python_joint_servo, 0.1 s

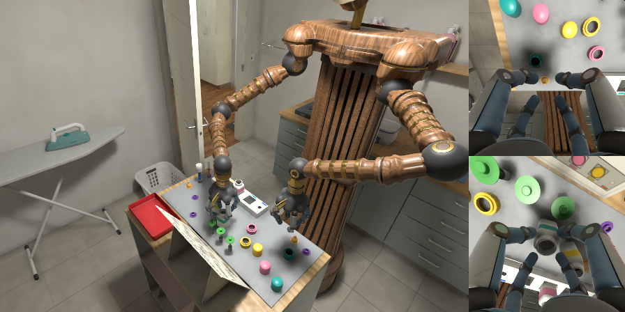R joints 40 57 -96 93 -123 86 -16, 657 -131 106, 0 0 -100, -32 -95 0, 60, tips 0 -40 179, 40 0 179, 0 39 179, -40 0 179. L joints 43 89 -120 120 -107 65 36, 538 160 193, 0 0 -100, 71 -71 0, 50, tips 0 35 179, 35 0 179, 0 -35 179, -35 0 179. Torso joints 562. Base. Camera 1236 554 1058, -56 -60 -57, -74 67 2
right.servo_j([0.700, 0.997, -1.681, 1.616, -2.152, 1.504, -0.273])
right.gripper.move(0.060)
right.move_thumb(0.000, -0.040, 0.179)
right.move_index(0.040, 0.000, 0.179)
right.move_middle(0.000, 0.039, 0.179)
right.move_ring(-0.040, 0.000, 0.179)
left.servo_j([0.745, 1.560, -2.087, 2.089, -1.863, 1.134, 0.628])
left.gripper.move(0.050)
left.move_thumb(0.000, 0.035, 0.179)
left.move_index(0.035, 0.000, 0.179)
left.move_middle(0.000, -0.035, 0.179)
left.move_ring(-0.035, 0.000, 0.179)
torso.move(0.562)
base.move(0.000, 0.000, 0.000)

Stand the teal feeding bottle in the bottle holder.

right.gripper.move(0.053)
right.move_thumb(0.000, -0.035, 0.179)
right.move_index(0.034, 0.000, 0.179)
right.move_middle(0.000, 0.033, 0.179)
right.move_ring(-0.034, 0.000, 0.179)
